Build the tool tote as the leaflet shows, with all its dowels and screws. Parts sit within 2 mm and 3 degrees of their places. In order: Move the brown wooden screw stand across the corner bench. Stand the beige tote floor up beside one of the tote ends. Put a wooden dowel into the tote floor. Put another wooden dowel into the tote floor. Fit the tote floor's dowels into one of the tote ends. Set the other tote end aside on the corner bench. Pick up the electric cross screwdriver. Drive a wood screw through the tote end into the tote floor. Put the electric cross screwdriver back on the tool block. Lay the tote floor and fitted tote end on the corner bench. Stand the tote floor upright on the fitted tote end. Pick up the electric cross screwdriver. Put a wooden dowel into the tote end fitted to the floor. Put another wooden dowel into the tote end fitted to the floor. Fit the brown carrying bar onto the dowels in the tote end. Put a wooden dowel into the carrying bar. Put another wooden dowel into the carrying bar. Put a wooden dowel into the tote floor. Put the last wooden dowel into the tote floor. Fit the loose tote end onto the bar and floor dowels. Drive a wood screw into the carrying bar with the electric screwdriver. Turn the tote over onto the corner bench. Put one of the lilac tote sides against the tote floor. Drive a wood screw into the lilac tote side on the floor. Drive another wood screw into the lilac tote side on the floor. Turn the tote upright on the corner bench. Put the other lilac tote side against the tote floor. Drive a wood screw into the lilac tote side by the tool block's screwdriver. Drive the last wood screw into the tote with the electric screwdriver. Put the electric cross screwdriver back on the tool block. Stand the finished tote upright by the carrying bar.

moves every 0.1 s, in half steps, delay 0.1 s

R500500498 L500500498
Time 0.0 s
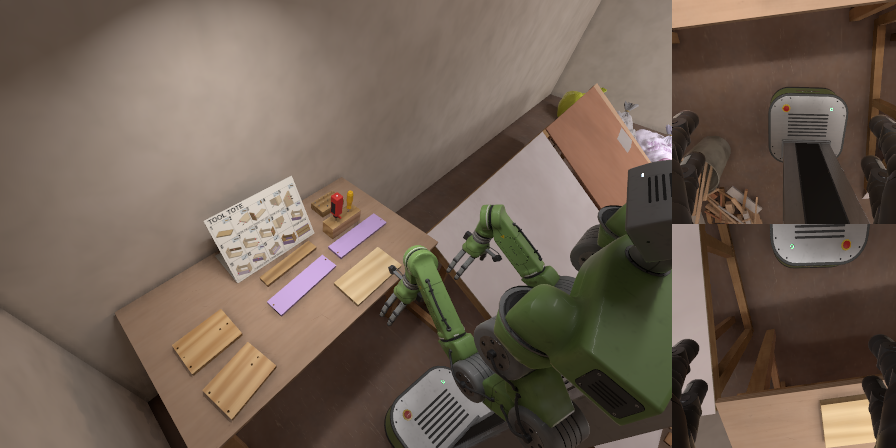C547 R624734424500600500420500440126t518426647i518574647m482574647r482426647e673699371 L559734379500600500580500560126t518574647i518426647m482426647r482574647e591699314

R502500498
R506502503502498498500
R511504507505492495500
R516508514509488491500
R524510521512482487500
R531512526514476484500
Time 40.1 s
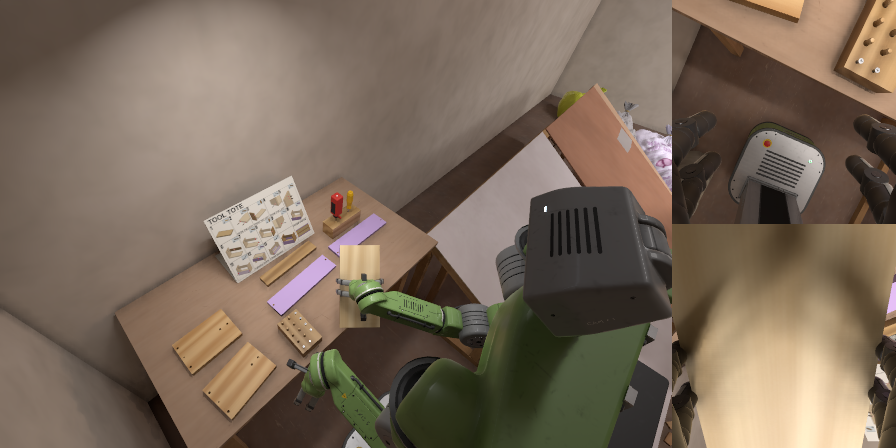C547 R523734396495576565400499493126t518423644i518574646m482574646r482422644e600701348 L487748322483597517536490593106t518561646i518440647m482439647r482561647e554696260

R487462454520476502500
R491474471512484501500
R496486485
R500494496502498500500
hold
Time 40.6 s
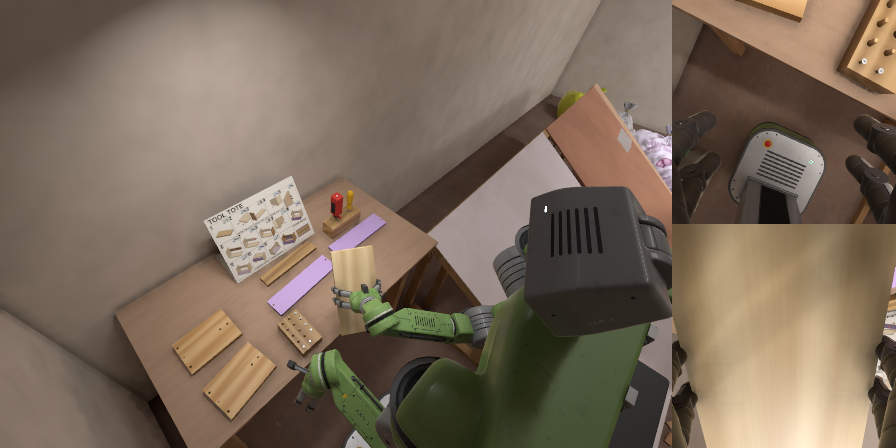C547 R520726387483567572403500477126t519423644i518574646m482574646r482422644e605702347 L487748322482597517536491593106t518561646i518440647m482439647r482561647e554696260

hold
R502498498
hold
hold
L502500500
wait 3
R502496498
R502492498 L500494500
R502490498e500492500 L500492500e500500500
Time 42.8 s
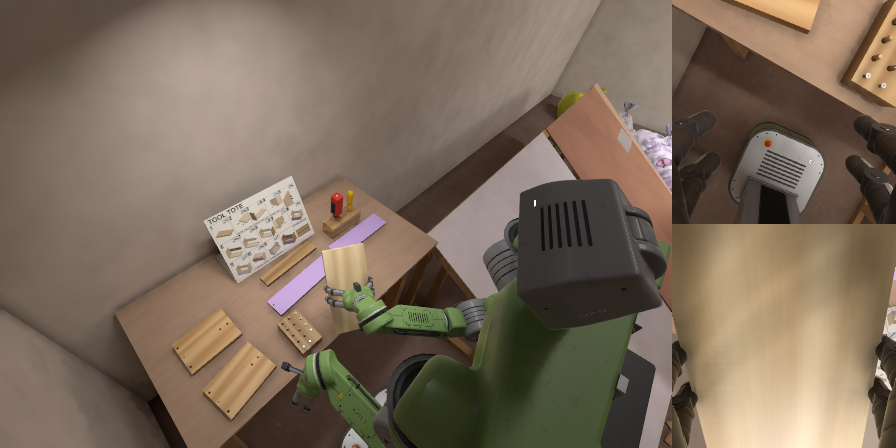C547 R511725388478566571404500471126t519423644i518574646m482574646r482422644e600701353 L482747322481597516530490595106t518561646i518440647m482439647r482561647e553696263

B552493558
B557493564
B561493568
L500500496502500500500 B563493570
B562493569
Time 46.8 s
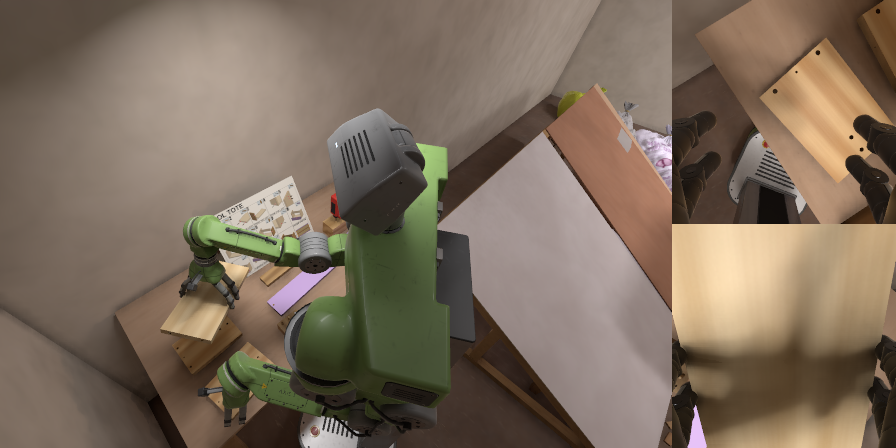C547 R406712371487597479402491520126t518423644i518574646m482574646r482422644e486682392 L432747311475597505480490597106t518561646i518440647m482439647r482561647e523696295

R479496488468538478500
R479500488468538478500i500465506m500463506r500541508
R481500488469538476500
R481500490471538476500
R481500490471536476500
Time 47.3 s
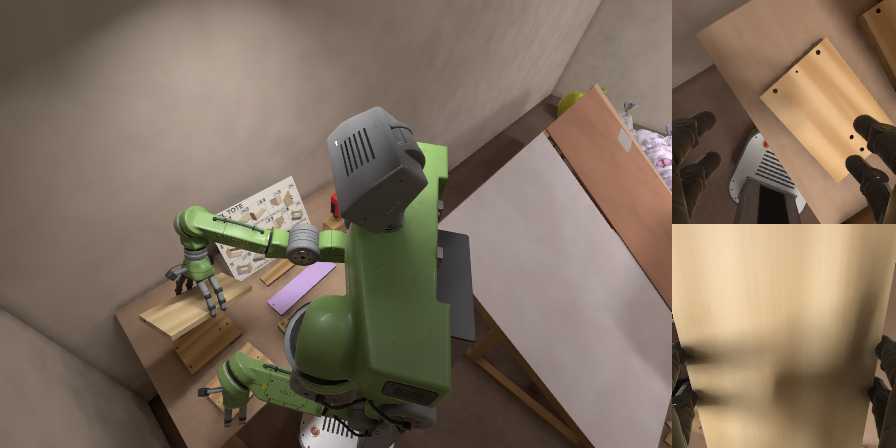C547 R400712367496589455416521550126t518423644i518574646m482574646r482423644e478677395 L432747311476597505480490597106t518561646i518440647m482439647r482561647e523696295

R481502488471536474500
R481504488471538472500
R483504488473538473500
R483506488473536473500
R483506488471536470500
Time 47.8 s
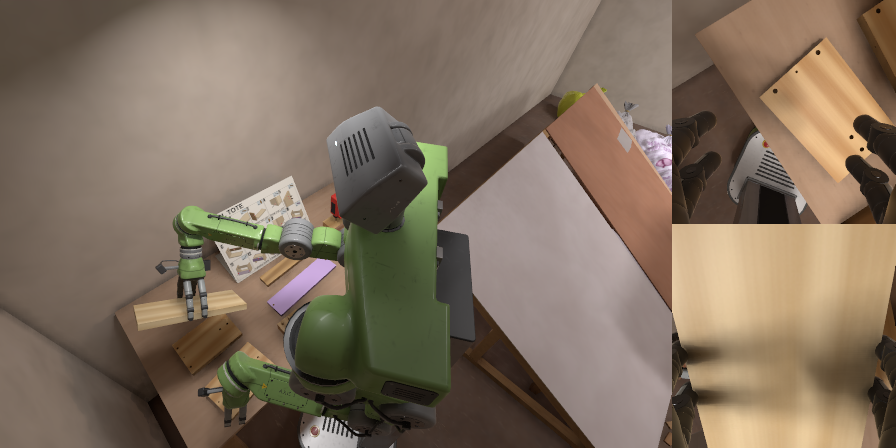C547 R395714363498576435446554564126t518423644i518574646m482574646r482423644e473675399 L432747311476597505480490597106t518561646i518440647m482439647r482561647e523696295

R483508488471536468500
R483506490473536469500e491516509
R483508488473534469500e493528507 Le498496500
R483508488473534469500
R485508488473532469500
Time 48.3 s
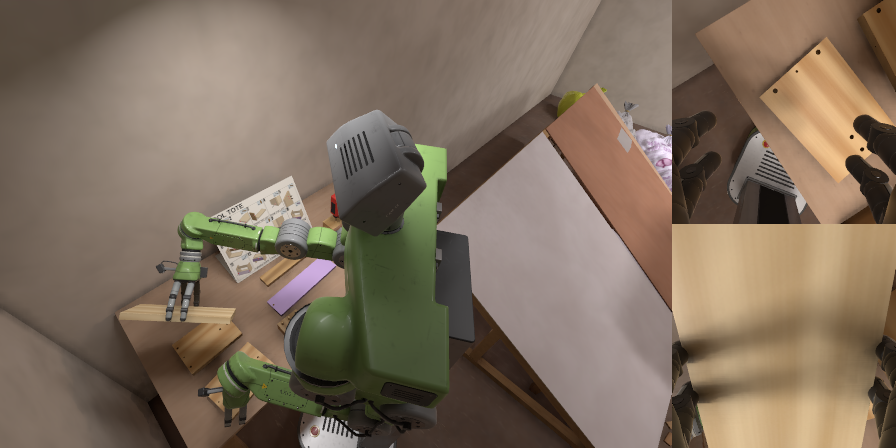C547 R390716359494559419486580559126t518423644i518574646m482574646r482423645e470678401 L432747312476597505480490597106t518561646i518440647m482439647r482561647e523697295

R487512490473532469500e502528504 Le498498500
R485512488473532469500
R485512488474532467500
R486514486472532466500
R486514486472532466500
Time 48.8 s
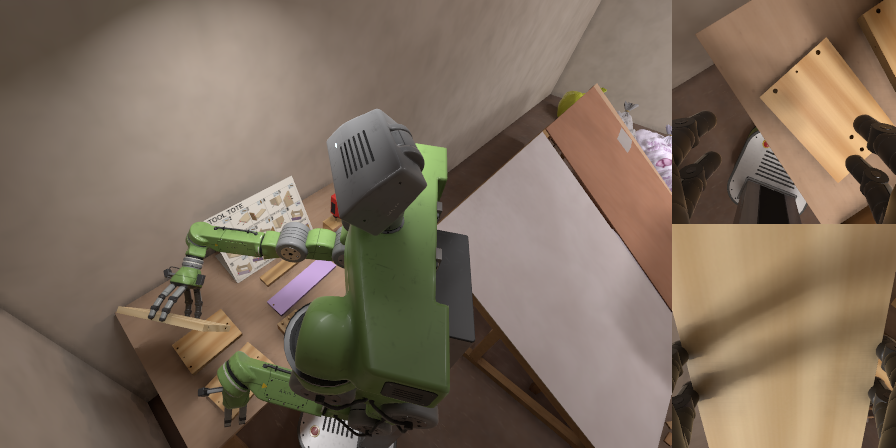C547 R385719356485541410526589537126t518423644i518574645m482574645r482423645e470683402 L432747311476597505480490597106t518561646i518440647m482439647r482561647e524695295

R486516486472530464500
R485514488472530464500e508530497 Le500500500
R485516488470530466500e511534495
R486518486470530466500e511526493
R486520486470528464500
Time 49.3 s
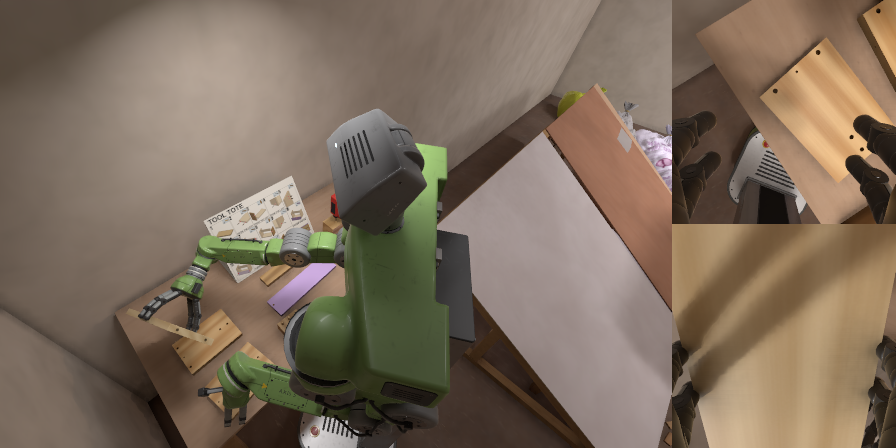C547 R380723352472526408557582506126t518423644i518574645m482574645r482423645e472689401 L432747311476597505480490597106t518561646i518440647m482439647r482561647e524695295

R486520486468528464500i500463507m500462507
R486520486468528466500
R486524484468528466500
R486526484466526466500
R486530484466526466500e512530487 Le500500500
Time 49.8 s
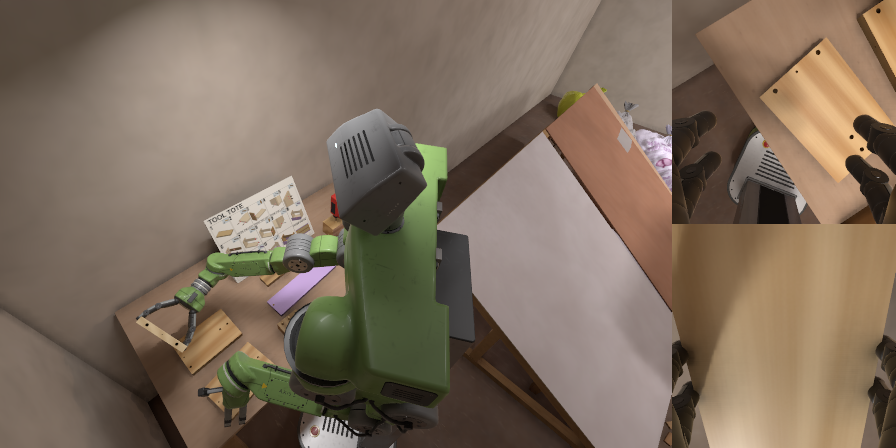C547 R374730348453511412578552465126t519423644i518574646m482574646r482423645e475693399 L432747311476597505480490597106t518561646i518440647m482439647r482561647e524695295

R486536484466526466500e510532485
R486542484464526468500
R487548486465524470500
R489548487469522472500
R493538489478516479500
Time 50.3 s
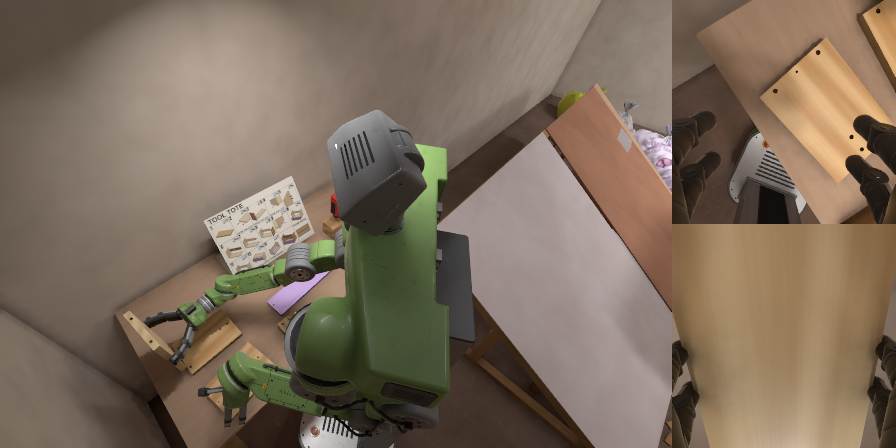C547 R369741345437501423577512437126t519423644i518574646m482574646r482423645e475699395 L432747311475597505480490597106t518561646i518440647m482439647r482561647e524696295

R497524494487510488500
R498508498495506495500
R502500498498502498500
hold
R504496500
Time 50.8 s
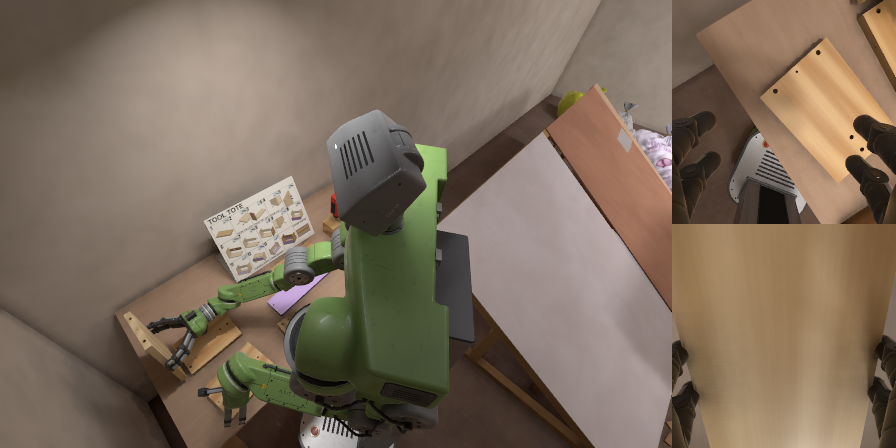C547 R368746344432500427573500432126t519423644i518574646m482574646r482423645e474701393 L432747311476597505480490597106t518561646i518440647m482439647r482561647e524696295

hold
hold
R502494500
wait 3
R504498502498500502500t499521505m500461506r500539507
R504500502
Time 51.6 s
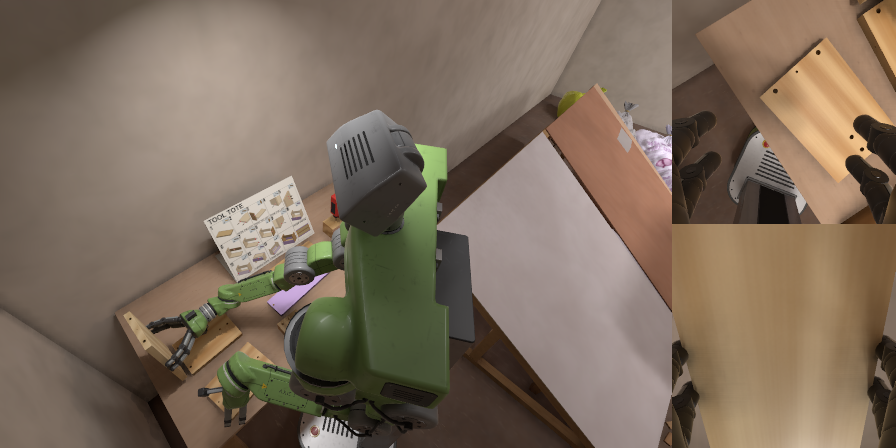C547 R368745344432500427573500432126t519423644i518574646m482574646r482423645e474701393 L432747311476597505480490597106t518561646i518440647m482439647r482561647e524696295

R504508502498500502500
R502512502
R504514502498500504500
R504514500
R504510500
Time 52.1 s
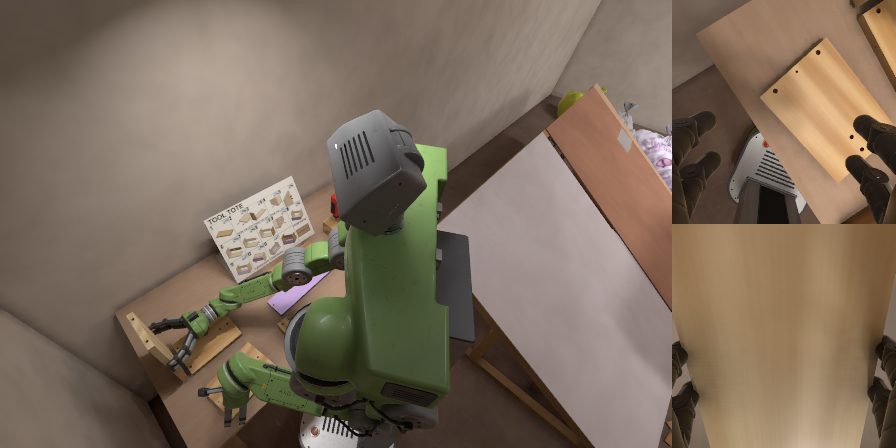C547 R368748344432498427573500432126t518423644i518574646m482574646r482423645e472702393 L432747311476597505480490597106t518561646i518440647m482439647r482561647e524696295

R504504500
hold
hold
hold
hold
R502498500
